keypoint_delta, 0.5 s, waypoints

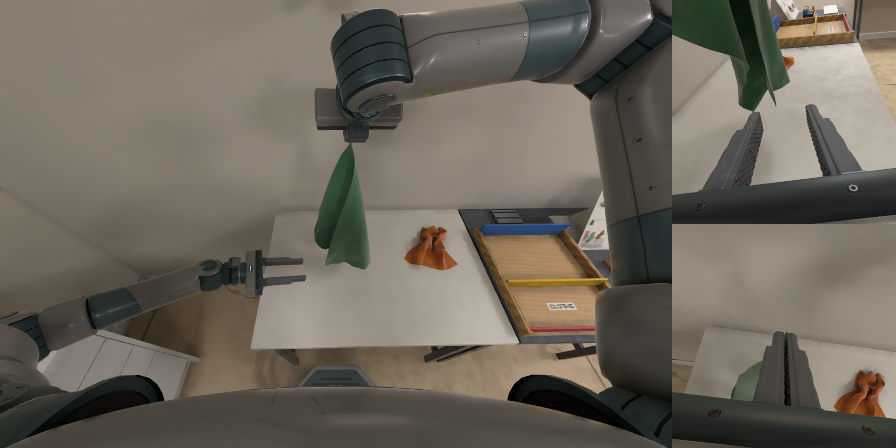R 32 267 453, -1 71 71, 100 0 2, 2. L -114 663 328, 93 31 21, 23 0 -97, 50. Base. Head 0 52. Camera 828, 0 79 61, 100 0 0

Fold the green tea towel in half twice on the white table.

R500500500504500500495500500 L530514505502490515495490513 B500500500 E500500
